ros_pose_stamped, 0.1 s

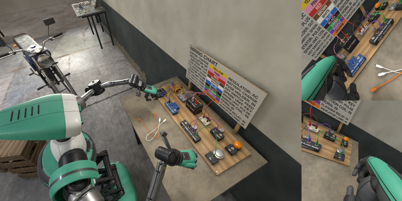R 530 -321 222, 2 8 -100, 97 -26 0, 14, tips 17 26 106, 17 68 108, 7 44 74, -10 41 66, -21 39 59. L 598 169 174, 1 3 -100, -94 34 0, 7, tips 18 -31 106, 18 -63 108, 6 -44 74, -10 -40 66, -21 -39 59. Base. Camera 299 -554 984, 25 65 -72, 89 -44 -8
right_pose: {position: {x: 0.5298, y: -0.3214, z: 0.2223}, orientation: {x: -0.793, y: -0.608, z: -0.036, w: 0.026}}
right_gripper: {position: 0.0144}
right_thumb: {thumb_x: 0.0170, thumb_y: 0.0262, thumb_z: 0.1059}
right_index: {index_x: 0.0174, index_y: 0.0675, index_z: 0.1079}
right_middle: {middle_x: 0.0067, middle_y: 0.0435, middle_z: 0.0743}
right_ring: {ring_x: -0.0096, ring_y: 0.0405, ring_z: 0.0661}
right_little: {little_x: -0.0209, little_y: 0.0390, little_z: 0.0591}
left_pose: {position: {x: 0.5978, y: 0.1692, z: 0.1740}, orientation: {x: -0.576, y: 0.818, z: 0.008, w: 0.015}}
left_gripper: {position: 0.0074}
left_thumb: {thumb_x: 0.0178, thumb_y: -0.0308, thumb_z: 0.1063}
left_index: {index_x: 0.0179, index_y: -0.0630, index_z: 0.1076}
left_middle: {middle_x: 0.0061, middle_y: -0.0435, middle_z: 0.0742}
left_ring: {ring_x: -0.0098, ring_y: -0.0402, ring_z: 0.0658}
left_little: {little_x: -0.0213, little_y: -0.0390, little_z: 0.0593}
base: {forward: 0.0000, left: 0.0000, turn_left: 0.000}

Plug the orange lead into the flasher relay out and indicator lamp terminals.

right_pose: {position: {x: 0.5303, y: -0.3208, z: 0.2222}, orientation: {x: -0.793, y: -0.608, z: -0.035, w: 0.026}}
right_gripper: {position: 0.0148}
right_thumb: {thumb_x: 0.0174, thumb_y: 0.0260, thumb_z: 0.1056}
right_middle: {middle_x: 0.0067, middle_y: 0.0435, middle_z: 0.0744}
right_ring: {ring_x: -0.0096, ring_y: 0.0406, ring_z: 0.0662}
right_little: {little_x: -0.0210, little_y: 0.0395, little_z: 0.0598}
left_pose: {position: {x: 0.5982, y: 0.1702, z: 0.1656}, orientation: {x: -0.576, y: 0.818, z: 0.008, w: 0.014}}
left_gripper: {position: 0.0076}
left_thumb: {thumb_x: 0.0179, thumb_y: -0.0306, thumb_z: 0.1063}
left_index: {index_x: 0.0178, index_y: -0.0631, index_z: 0.1076}
left_middle: {middle_x: 0.0062, middle_y: -0.0436, middle_z: 0.0739}
left_little: {little_x: -0.0210, little_y: -0.0391, little_z: 0.0592}
